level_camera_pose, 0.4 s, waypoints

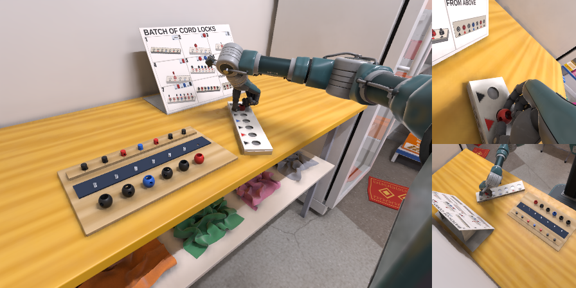R 109 350 790, 0 100 0, 70 0 72, 11, tips 17 27 107, 17 64 109, 6 43 74, -10 40 66, -22 39 59. Base. Camera 367, 2 53 84, 100 -4 0
R527587447500600500570500572011t500500500i500500500m500500500r500500500l500500500 B500500500

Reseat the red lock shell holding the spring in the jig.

R527588447500600500570500572000t501503498i501496498m500500496r500500496l501501497 B501500500
